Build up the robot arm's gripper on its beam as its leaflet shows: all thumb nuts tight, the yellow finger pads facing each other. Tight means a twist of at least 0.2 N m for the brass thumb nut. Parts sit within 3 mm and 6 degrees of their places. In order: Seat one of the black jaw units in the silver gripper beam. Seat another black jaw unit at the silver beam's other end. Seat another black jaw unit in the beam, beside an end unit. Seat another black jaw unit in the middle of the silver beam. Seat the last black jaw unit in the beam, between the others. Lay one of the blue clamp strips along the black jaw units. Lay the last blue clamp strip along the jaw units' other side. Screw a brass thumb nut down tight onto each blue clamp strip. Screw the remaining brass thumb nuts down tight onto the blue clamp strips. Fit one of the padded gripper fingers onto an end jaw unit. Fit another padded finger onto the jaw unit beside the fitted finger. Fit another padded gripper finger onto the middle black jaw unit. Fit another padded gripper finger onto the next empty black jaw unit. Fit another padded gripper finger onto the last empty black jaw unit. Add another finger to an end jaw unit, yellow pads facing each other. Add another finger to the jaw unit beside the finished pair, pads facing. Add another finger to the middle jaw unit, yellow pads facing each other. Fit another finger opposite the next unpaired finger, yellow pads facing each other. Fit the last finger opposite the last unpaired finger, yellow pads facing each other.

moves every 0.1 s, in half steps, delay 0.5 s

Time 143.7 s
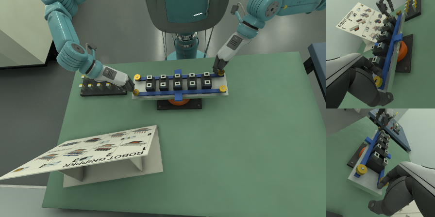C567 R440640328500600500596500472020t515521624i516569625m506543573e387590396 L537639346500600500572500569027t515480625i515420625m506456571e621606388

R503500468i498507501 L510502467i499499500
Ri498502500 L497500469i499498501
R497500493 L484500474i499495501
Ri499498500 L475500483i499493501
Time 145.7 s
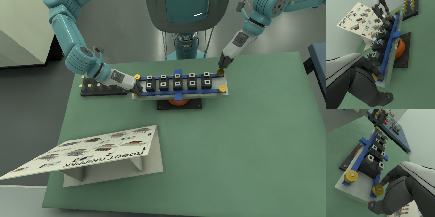C567 R447640323500600500596500472025t515520625i515576625m506543574e391590390 L543639347500600500572500569021t515480625i516431625m506456574e625604393

L468500492i499492501
Ri501490499 L467500506i500493501
L469500520i501494501
L475500528
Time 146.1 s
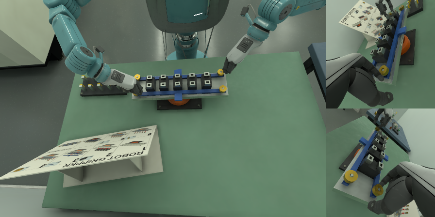C567 R447640323500600500596500472024t515520625i515575625m506543574e391590390 L544640341500600500572500569020t515480625i515433624m506456574e625603392

L488502532i501502500
Ri501489498 L501502532i501505500
L515500528i501505499
L524500520i501508499
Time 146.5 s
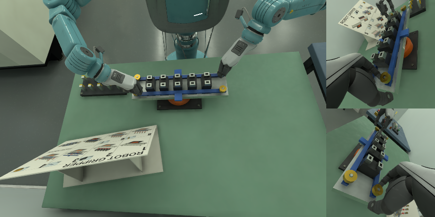C567 R447640323500600500596500472024t515520625i515574626m506543574e391590390 L539640340500600500572500570025t515480625i514424626m506456574e621605388

L530500509i500509499
Ri502488497 L533500496i499508499
L530500483
L521500473i498501500
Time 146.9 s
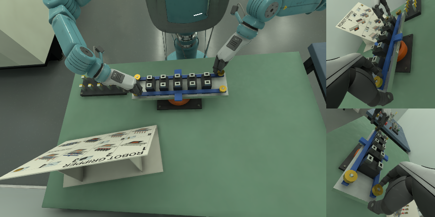C567 R447640323500600500596500472024t515520625i515574626m506543574e391590390 L537640346500600500572500569027t515480625i515420626m506456574e621606388

L509500470i498498500
L496500471i499497501
L483500477i499496501
L476500484i499495501
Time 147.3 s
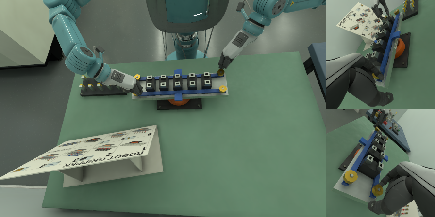C567 R447640323500600500596500472024t515520625i515574625m506543574e391590390 L543640347500600500573500569021t515480625i517431625m506456574e625604393

L469500494
Ri501489498 L467500506i500494500
L470500517
L475500528
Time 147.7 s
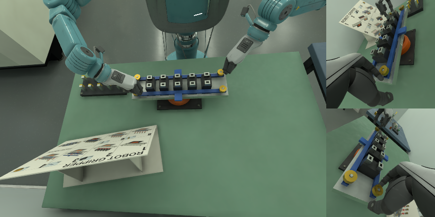C567 R448640323500600500596500472024t515520625i515573625m506543574e391590390 L544640341500600500572500569020t515480625i515432625m506456574e625604392

Ri501488498 L488500532
L501500532i502505500
L513500529i502507500
L523500523i502509500
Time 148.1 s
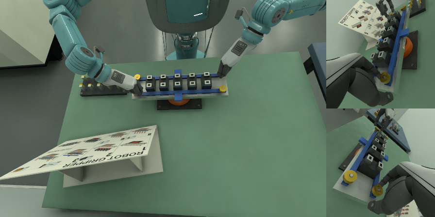C567 R448640323500600500596500472024t515520625i515573625m506543574e391590390 L539640340500600500572500570025t515480625i514423625m506456574e621605388

L531500510i500510499
L534500498i499509499
L530500484
L522502475
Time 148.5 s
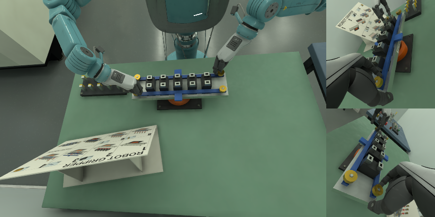C567 R447640323500600500596500472024t515520625i515574625m506543574e391590390 L537640345500600500572500569027t515480625i515420626m506456574e620606388

Ri502487498 L508502473i499499500
L496500471i499497500e489496485
L485500476i499495501
L475500483i499494501
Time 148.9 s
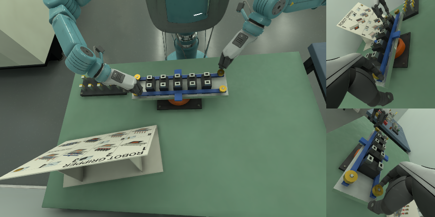C567 R448640323500600500596500472024t515520625i515574625m506543574e391590390 L542640347500600500572500569021t515480625i516431625m506456574e625605393

L469500494i499493501
L466500506i500493501
Ri501488498 L473500512
Li501499500
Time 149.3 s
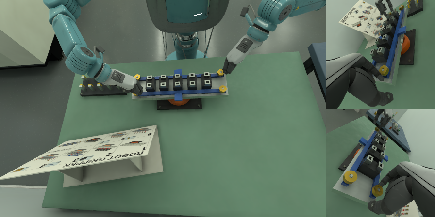C567 R448640323500600500596500472023t515520625i515573626m506543574e391590390 L544640341500600500572500569020t515480625i515433624m506456574e625604392

hold
Li501503500
Li501504500
R493500505i502488497 L495498504i501505499
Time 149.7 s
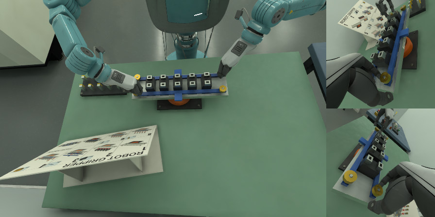C567 R448640323500600500596500472023t515520625i515573626m506543574e391590390 L539640340500600500572500570025t515480625i514424626m506456574e621605388

R500500515 L487500515i501506499
R506500524 L478500525i501506499
R496500521 L491500524i501506499
R486500508 L507498516i500504500
R486500489i500494499 L517500514i499500501
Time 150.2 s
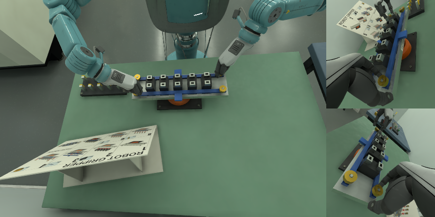C567 R448640323500600500596500472024t515520625i515573626m506543574e391590390 L538640340500600500572500569025t515480625i515422626m506456574e620605387

R489500474 L521500517i499499501
R483500466i499495499 L525502513i499502500
R472502466i499494499 L530502504
R464504479i499491499 L529502492i499503499
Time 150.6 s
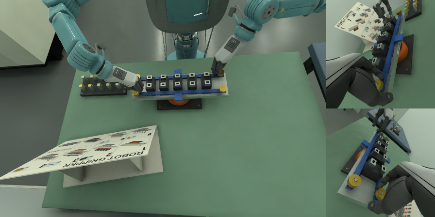C567 R448640326500600500596500472021t515520625i516568624m506543574e390590392 L535640344500600500572500569023t515480625i516428625m506456574e619606387

R463502495i500489499 L529500481i499502499
R467502510 L521500473i499499500
R474502520 L510502469i498496500
R485502526i500498499 L497502469i498495500
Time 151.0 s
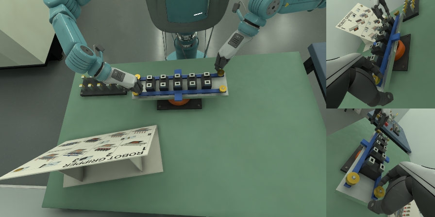C567 R448640324501600500596499473024t515520625i517574625m506543574e392590390 L539640348500600500573500569024t515480625i516425626m506456574e623605391

R495502528i500506500 L485502472i498493501
R508502527i500508501 L476500480i499491501
R517500523m500500501 L469500490i499491501
R525500513i500506501e498492501 L469500503i500493501
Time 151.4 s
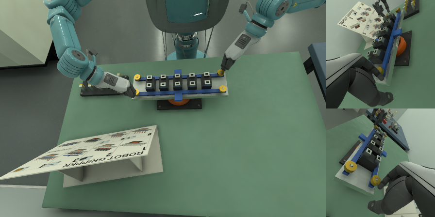C567 R441640321500600500596500472021t515520625i515568625m506543574e391591391 L544640345500600500572500569021t515480625i516432625m506456574e626604394

R530500504 L470500516
R531500491i499507501 L477500523i501500500
R526500480i499508501 L488502527i502503500
R515500469i498509501 L503502527i501504500
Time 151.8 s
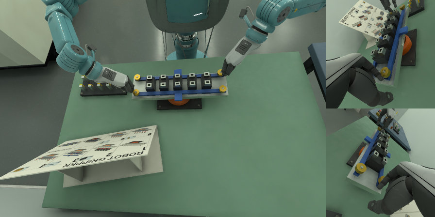C567 R440640327500600500596500472021t515520625i515568625m506543574e387591396 L542640340500600500572500569022t515480625i514429625m506456574e623605390

R504500463i497509501 L514502527i501506500
R488500464i497504500 L522500516i500506499e524486520
R479500472i498499499 L527500508i500508499
R475498487i500497499 L531500497i499508499
